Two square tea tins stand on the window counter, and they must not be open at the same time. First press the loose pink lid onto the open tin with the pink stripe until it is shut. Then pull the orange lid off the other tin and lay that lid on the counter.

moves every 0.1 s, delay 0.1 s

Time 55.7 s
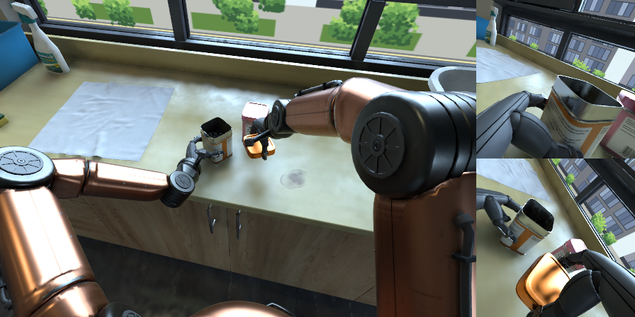C549 R513634376496600500475499597077t513496604i520586605m506585605r492536547e538543293 L478645389573534559563500422067t513500605i520420605m506420605r492463547e405588315

R504527498500503500500
R503526499500502500500
R502525499500502500500
R501521499
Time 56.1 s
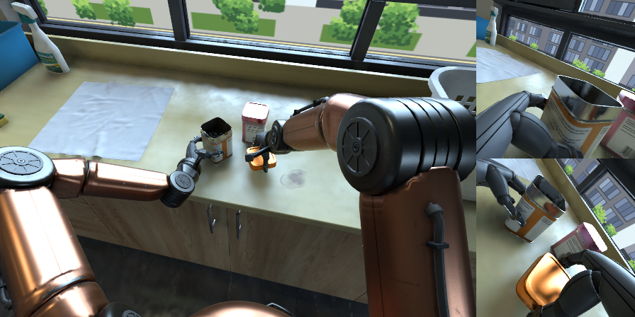C549 R514646375496600500479499598077t513496604i520586605m506585605r492536547e537548297 L478645389573534559563500422067t513500605i520420605m506420605r492463547e405588314

R501517500
R500511500
R500506500500501500500
R500505499
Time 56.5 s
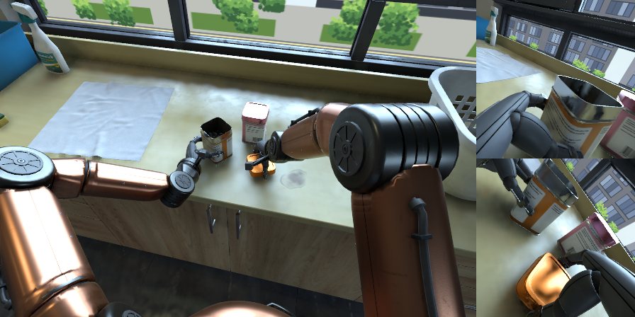C549 R514651375496600500480499598077t513496604i520586605m506585605r492536547e536551299 L478645389573534559563500422067t513500605i520420605m506420605r492463547e405588314

R500505499
R500504500
R499502500t500519502i500488503
R499501500
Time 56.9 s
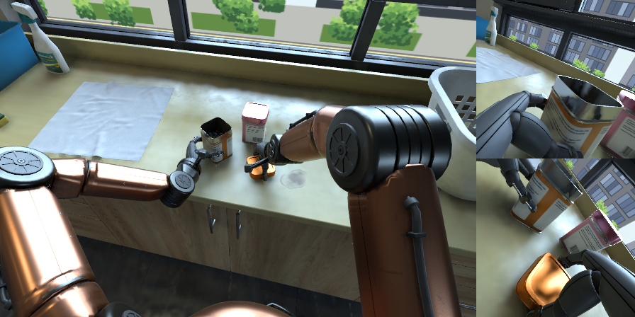C549 R514653375496600500480499598077t513496604i520586605m506585605r492536547e536552300 L478645389573534559563500422067t513500605i520420605m506420605r492463547e405588314

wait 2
Rt500516502i499492502m500493501
Rt500505501i500497501m500498500
Rt500499500i500501500m500501500
Rt500497500i500502500m500503500
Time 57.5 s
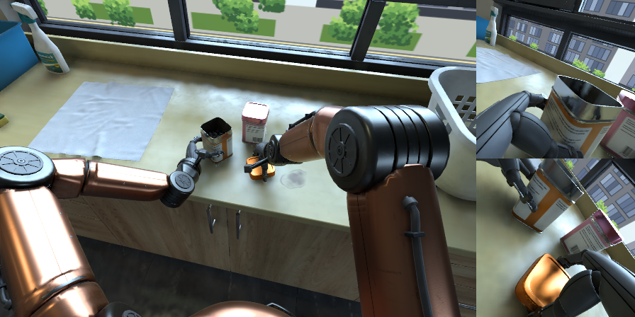C549 R514653375496600500480499598081t512493604i520587605m506586605r492536547e536552300 L478645389573534559563500422067t513500605i520420605m506420605r492463547e405588314

Rt500496499i500503499m500504500
hold
hold
Rt501499500r500499502
